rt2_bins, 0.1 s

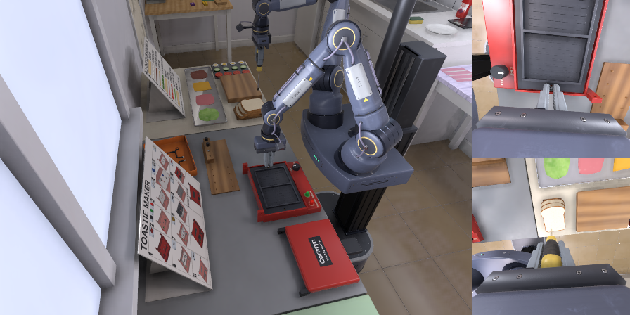R 320 -354 1110, 0 0 -100, 0 -100 0, 29. L 380 60 885, 0 7 -100, 100 0 0, 8. Base. Camera 662 840 1691, -14 -71 -69, -98 20 -1

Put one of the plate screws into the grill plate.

0 128 128 128 128 128 128 254 128 128 128 128 128 128 242 128 128 128
